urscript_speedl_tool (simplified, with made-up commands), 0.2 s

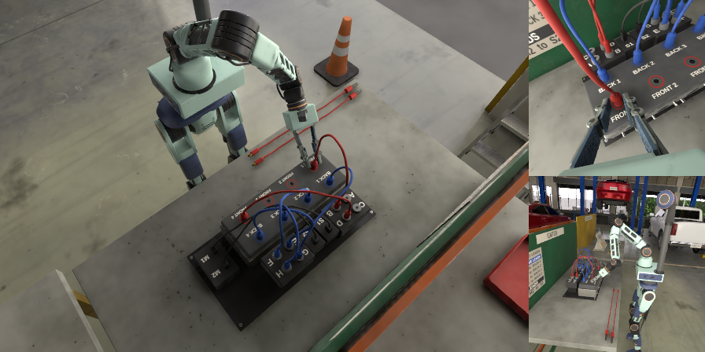R 153 1008 640, 29 72 -63, -91 1 -41, 28. Base. Camera 1161, -1 87 50, 100 1 0

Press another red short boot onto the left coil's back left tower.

speedl(in_tool([0.000, 0.000, -0.055, -0.09, -0.02, -0.09]), a=5)
rq_move(190)
set_base([0.000, 0.000, 0.00])
